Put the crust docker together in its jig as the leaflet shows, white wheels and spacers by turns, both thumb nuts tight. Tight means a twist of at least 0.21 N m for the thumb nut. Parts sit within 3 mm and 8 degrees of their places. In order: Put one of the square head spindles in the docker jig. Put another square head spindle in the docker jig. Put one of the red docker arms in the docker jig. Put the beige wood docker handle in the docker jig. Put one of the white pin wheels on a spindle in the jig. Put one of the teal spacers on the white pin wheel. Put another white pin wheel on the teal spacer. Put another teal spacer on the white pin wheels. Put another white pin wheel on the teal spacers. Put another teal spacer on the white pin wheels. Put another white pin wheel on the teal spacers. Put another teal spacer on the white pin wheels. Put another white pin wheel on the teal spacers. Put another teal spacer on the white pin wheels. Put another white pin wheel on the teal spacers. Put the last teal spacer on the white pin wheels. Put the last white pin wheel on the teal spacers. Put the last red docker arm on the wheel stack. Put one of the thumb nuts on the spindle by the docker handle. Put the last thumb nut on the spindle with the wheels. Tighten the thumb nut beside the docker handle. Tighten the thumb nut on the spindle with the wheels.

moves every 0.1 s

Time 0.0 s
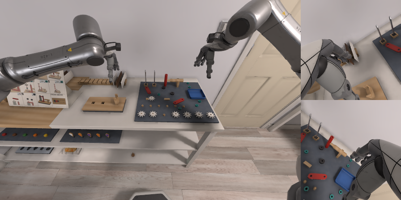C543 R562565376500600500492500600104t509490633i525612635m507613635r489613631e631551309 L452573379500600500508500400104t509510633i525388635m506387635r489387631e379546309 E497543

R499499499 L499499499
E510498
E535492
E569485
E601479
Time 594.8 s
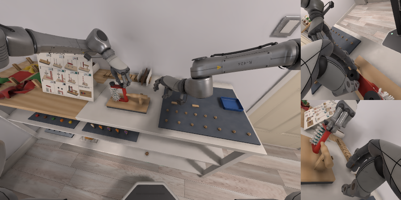C546 R512602363471591531437458565040t514523634i526579635m507579636r489543571e619526314 L460595373501600500415501553022t515470634i526431636m506431635r489453560e393525319 E500546

L502499499500539501500t500485496
L501499499500539501500t500485496
L501499499500539501500t500485496
L501499499500539502500t500485496
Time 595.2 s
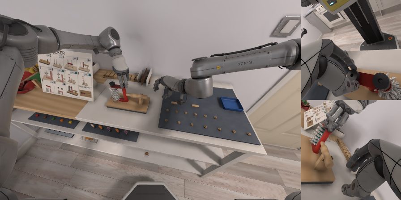C546 R512602363471591531437458565040t514523634i526579635m507579636r489543571e619526314 L460595373502600500451501587022t515470634i526431636m506431635r489453560e407527327 E500546

L502499499500538502500t500485496
L501499498501538501500t500485496
L501499498501539501500t500485496
L501499499501539502500t500485496e531492506
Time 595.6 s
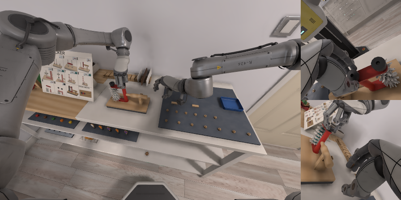C546 R512602363471591531437458565040t514523634i526579635m507579636r489543571e619526314 L461595373502600500504500600022t515470634i526431636m506431635r489453560e418527331 E500546

L501499499501539502500t500485496
L501499498500539501500t500485496
L500499498500539501500t500485496
L500499499501539501500t499485496
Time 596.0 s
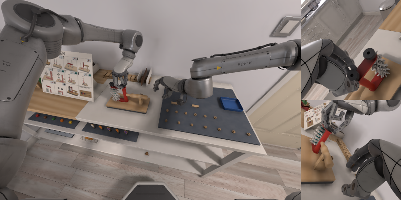C546 R512602363471591531437458565040t514523634i526579635m507579636r489543571e618526314 L461595373501600499562500579022t515470634i526431636m506431635r489453560e425522331 E500546

L501499499501539501500t499485496
L501499499501539501500t499485496
L500499499501539501500t499485496m501505498e503482493
L499499499501539500500t499485496
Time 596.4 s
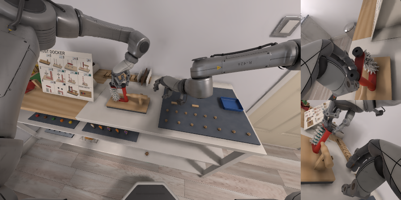C546 R512602363471591531437458565040t514523634i526579635m507579636r489543571e618526314 L461595373500600500591500540022t515470634i526431636m506431635r489453560e427515329 E500546

L499499499501539500500t499485496
L500499499501538500500t499485496
L500499499500538500500t499485496
L499499498500538500500t499485496
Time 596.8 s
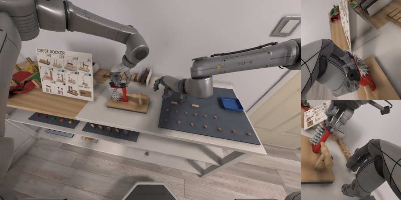C546 R512602363471591531437458565040t514523634i526579635m507579636r489543571e618526314 L461595373500600500598500479022t515470634i526432636m507431635r489453560e422508325 E500546

L500499498501539500500t499485496e482487489
L500499498501538500500t499485496
L500499499500538500500t499485496
L499499499500538499500t499485496
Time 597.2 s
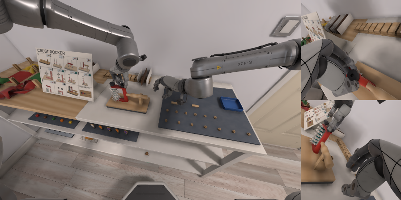C546 R512602363471591531437458565040t514523634i526579635m507579636r489543571e618526314 L461595373499600500571500430022t515470634i526432636m507431635r489453560e413504320 E500546

L499499499500538499500t499485496
L499499499501538499500t499485496
L499499499501538499500t499485496e467503484
L499499498500538499500t499485496
